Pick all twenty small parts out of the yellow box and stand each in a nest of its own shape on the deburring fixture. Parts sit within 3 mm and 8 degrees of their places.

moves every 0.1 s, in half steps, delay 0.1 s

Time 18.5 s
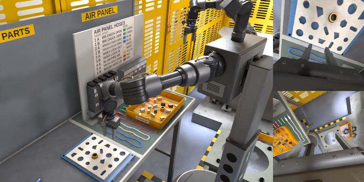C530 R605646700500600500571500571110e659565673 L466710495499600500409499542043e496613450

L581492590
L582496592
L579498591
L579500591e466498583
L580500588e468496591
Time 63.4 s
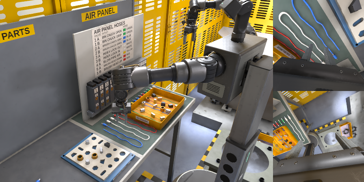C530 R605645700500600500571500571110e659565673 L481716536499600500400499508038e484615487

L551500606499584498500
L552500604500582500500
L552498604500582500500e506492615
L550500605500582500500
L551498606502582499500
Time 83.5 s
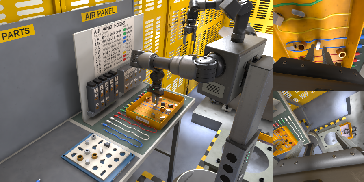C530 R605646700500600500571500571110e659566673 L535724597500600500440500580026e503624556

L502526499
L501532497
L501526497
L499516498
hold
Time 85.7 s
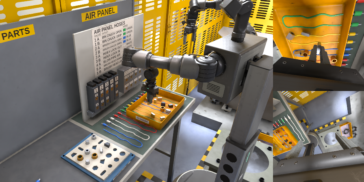C530 R605646700500600500571500571110e660566673 L522713582500600501436500577012e493616540

L422500411500490500500
L422498411498490501500
L421498409498492501500
L422498411500492500500
L422500411500492500500e491490393
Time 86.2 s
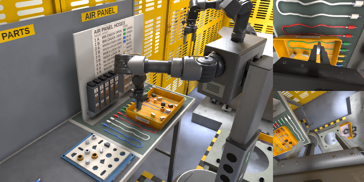C530 R605646700500600500571500571110e660566673 L503713561500600500430500572012e484614514

L422500411500490500500e496490400
L422500411500490500500e501488404
L422502411498492501500
L422502411499492503500
L422504411501492502500
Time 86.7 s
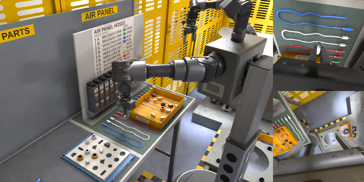C530 R605646700500600500571500571110e660566673 L483713540501600500425500566012e483612489

L422506411500490500500
L422508411500490500500
L422510411498492501500
L422514411498492501500e512504461
L425516412500492500500e510500471
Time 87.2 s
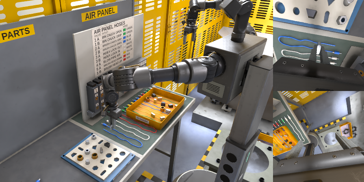C530 R605646700500600500571500571110e660566673 L462716516501600500420501560012e487613471

L431522420501492502500
L441526433
L461530456
L482526480
L496516495498498501500
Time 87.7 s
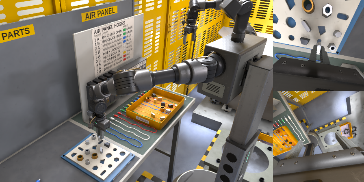C530 R604645700500600500571500571110e660566673 L450721502500600501418500557012e488615469

hold
hold
hold
hold
L500506500
L502514499
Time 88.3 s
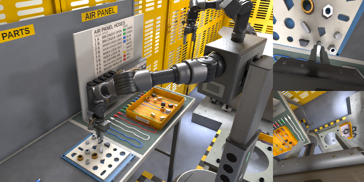C530 R605646700500600500571500571110e660566673 L450723502500600500418500557012e487616470

L503520501
L503520501
L500516500
L499512498500500500510
L500506500500500500508
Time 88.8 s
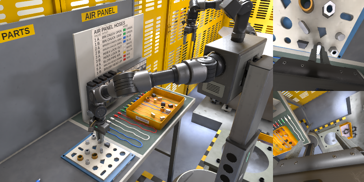C530 R605646700500600500571500571110e660566673 L450727502500600500418500557012e487619471

hold
hold
L500498500
L500486500
L506472504500502500500
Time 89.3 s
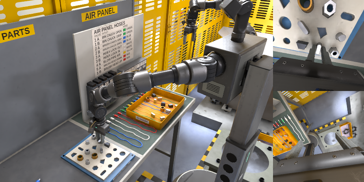C530 R605646700500600500571500571110e660566673 L450728502500600500418500557020e487619471

L529460524500506500500
L556458547500512500500
L577464568500518500500
L586472578500524500523
L591480583499526498500
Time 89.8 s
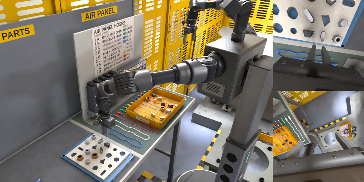C530 R605646700500600500571500571110e660566673 L461719512500600500423500564020e488615469

L592484585499526498500
Re500500500 L593488584499526498500e486494553
L593492584502526499500e485494561
L593494584502524499500
L595496583499524498500
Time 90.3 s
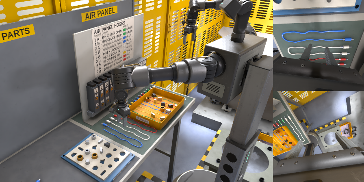C530 R605646700500600500571500571110e660566673 L481716530500600500437500578043e485614478

L593496584499526498500
L592498585500526500500
L592500582500526500500e498502612
L594502581500524500500
L593504584502524499500
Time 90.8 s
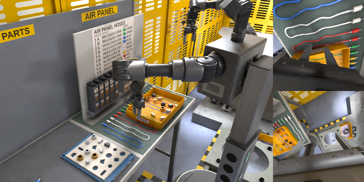C530 R605646700500600500571500571110e659566673 L504715550500600500455500589043e483615502

L593506584501526497500
L593508584499526498500
L593508584500526500500e541514627
L592512582500526500500e551514624
L590516581500524500500e554518614
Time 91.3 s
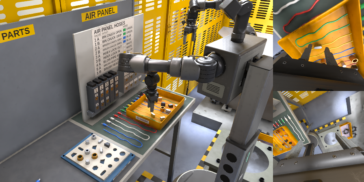C530 R605646700500600500571500571110e660566673 L529717572500600500477500597043e492619538

L585522575500522500500e557524601
L576524566502518499500e556526584
L551524547502512499500
L529522528
L511514510
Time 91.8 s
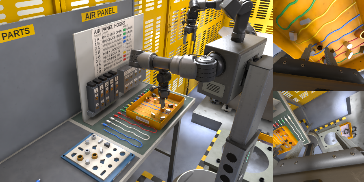C530 R605646700500600500571500571110e660566673 L546722587500600500492500600043e502624555

L504504503
hold
hold
L500500500
L500508500
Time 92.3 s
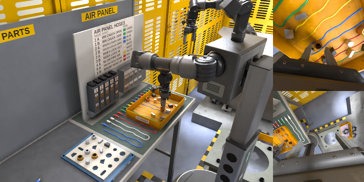C530 R605646700500600500571500571110e660566673 L547724588500600500492500600043e504625557

L501520497
L501530497
L499530498
L500520500
L500510500
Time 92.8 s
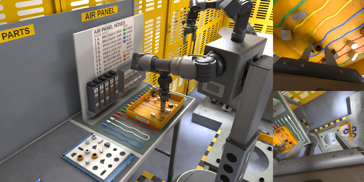C530 R605646700500600500571500571110e660566673 L547728588501600500492500600043e505629556

hold
hold
L500500500501502502460
L500500500501502502460
L502500499500500500460
L499498498500500500467
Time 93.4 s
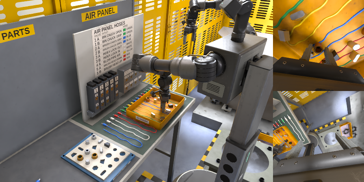C530 R605646700500600500571500571110e660566673 L547730588500600500493500600033e505630557

hold
L500500500500500500500
L500494500
L502480499
L494458492
L485436478
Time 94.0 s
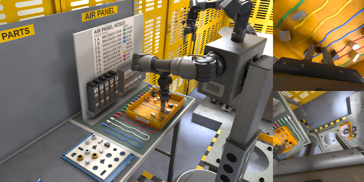C530 R605646700500600500571500571110e660566673 L547728588500600500493500600029e505629556

L469428457
L453434434e452444437
L440454416e447452417
L432476408
L430492405
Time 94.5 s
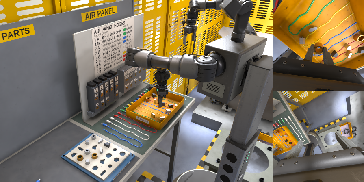C530 R605646700500600500571500571110e660566673 L539714577500600501493499600029e495617545

L430498405
L429500403
L430500405
L432500404498498501500e477488369
L432498404e491490369
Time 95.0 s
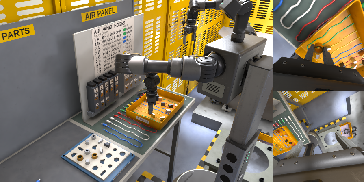C530 R605646700500600500571500571110e660566673 L521713554500600500493500600029e484615515

L430500405e497490364
L429500403e507492361
L430500405e516494366
L432500404e524494373
L430502405e531496379
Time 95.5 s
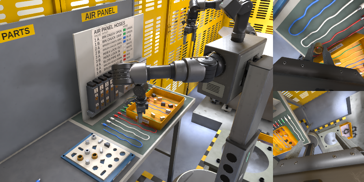C530 R605646700500600500571500571110e660566673 L504713531500600500492500600029e484613482

L430502405e537498392
L430504405e540502399
L430506405e542504411
L430506405e541504423
L430508405500498500500e539510437
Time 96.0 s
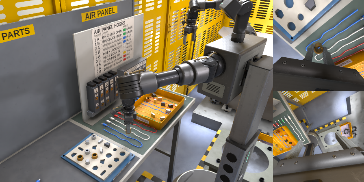C530 R605646700500600500571500571110e660566673 L487714508500600500492500600029e493613456

L430512405
L431514407
L435518409
L442524419
L455528439
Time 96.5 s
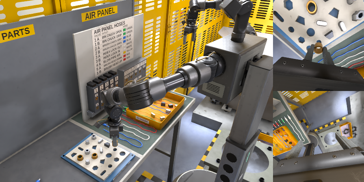C530 R605646700500600500571500571110e660566673 L470717485501600500491500600029e500615443

L476528467
L489522487
hold
hold
hold
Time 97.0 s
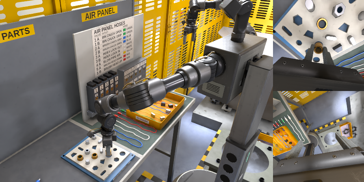C530 R604646700500600500571500571110e660566673 L464723477500600500491500600029e500616444

hold
L502506499
L502514499
L502520499
L501520502
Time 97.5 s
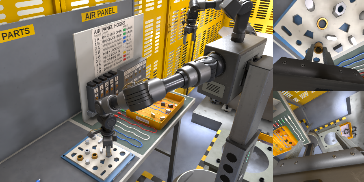C530 R605646700500600500571500571110e660566673 L464724476500600500491500600029e500617444

L500516500
L500512500500500500510
L502506499500500500508
hold
hold
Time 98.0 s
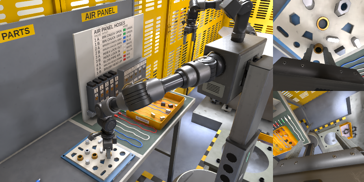C530 R605646700500600500571500571110e660566673 L464728476500600500491500600039e499618446

L500498500
L500486500
L502470504
L516448519501500497500
L536436538501500493500
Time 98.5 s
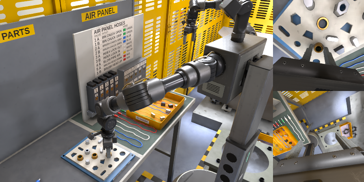C530 R604646700500600500571500571110e660566673 L464725477500600500491500600037e500617445

L559442563501500488500
L575458582501498484504
L582480592500498482500
L586494596502498481500e467496547
L588500595502500481500e468494553
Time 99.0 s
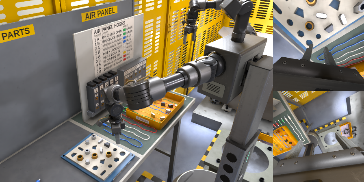C530 R605646700500600500571500571110e660566673 L480714494510599501490500599041e497615448

L590500595503498483500e463496562
L590500595503498483500
L590500595502498481500
L589500597502498481500
L588500595502498481500
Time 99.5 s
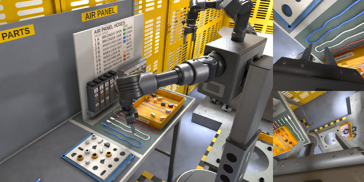C530 R605646700500600500571500571110e660565673 L501714516524597503489500599041e489616464

L587500594503500483500
L587500594503500483500e475514592
L587500594503498483500e480514592
L586500596503498483500
L587504594503498483500
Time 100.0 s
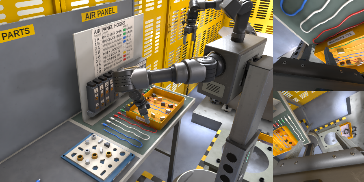C530 R605646700500600500571500571110e660566673 L520714537536593505488500599041e485619482

L584510593503498483500
L575522584503498483500
L565534571502500486500e508542581
L542538546
L522532523501500497500
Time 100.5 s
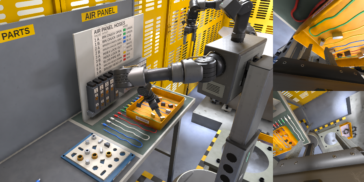C530 R605646700500600500571500571110e660566673 L541719559549587506487501599041e485629507

L507520505
hold
hold
hold
hold
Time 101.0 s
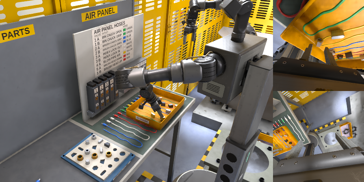C530 R605646700500600500571500571110e660566673 L542722561549587506487500599041e485631508

L500514500
L500530500502498499500
L499540498
L499538498
L500530500500500500500
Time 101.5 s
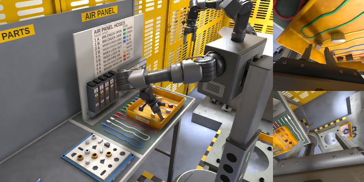C530 R605646700500600500571500571110e660566673 L542727561550586507486500599041e486634507

L500520500
hold
hold
hold
L502500499500500500460
hold
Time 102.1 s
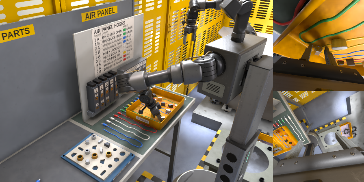C530 R605646700500600500571500571110e660566673 L542731561550586507486500599041e487637508

hold
L500500500
hold
hold
L500492500
L500480500
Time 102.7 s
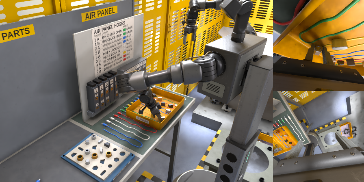C530 R605646700500600500571500571110e660566673 L542731561550586507486500599027e487637508

L496458495497500504500
L487432486494498510500
L472418469488496517500e484424490
L455416448481492525500e485418483
L440436429476492529500e489424477
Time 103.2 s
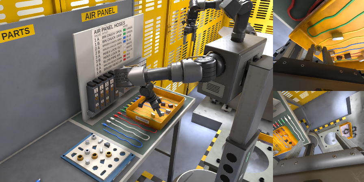C530 R605646700500600500571500571110e660566673 L539718557542591504484504599027e485628506

L429460416475490532500
L421482409475490532500
L419494406476490534500
L416498403476490534500
L417500405477490535500e501482469
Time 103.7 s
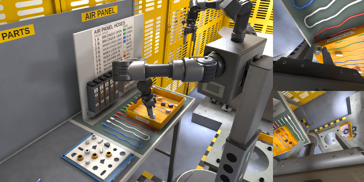C530 R605646700500600500571500571110e660566673 L521710537518598488473516595027e483615498

L419500404480490536500e500480471
Re500500500 L419500404480490536500e501472479
L419500404480490536500e502480481
L417500405480490536500e502492477
L417500405482490537500e502502472
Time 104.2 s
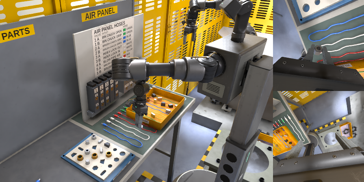C530 R605646700500600500571500571110e660566673 L501710514490596473459521589027e483610491

L417500405482492537500e502494481
L416500403483492539500e501494488
L417502405483492539500
L419504406485492538500
L419506404485492538500
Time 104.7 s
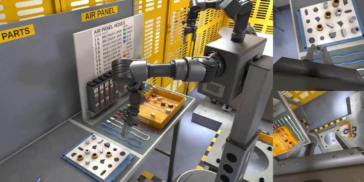C530 R605646700500600500571500571110e660566673 L481711492465584459447518583027e484610485

L418508402486492540500
L418510402486494540500
L419512404487494542500
L419514406487494542500
L425520412489496536500e512546461
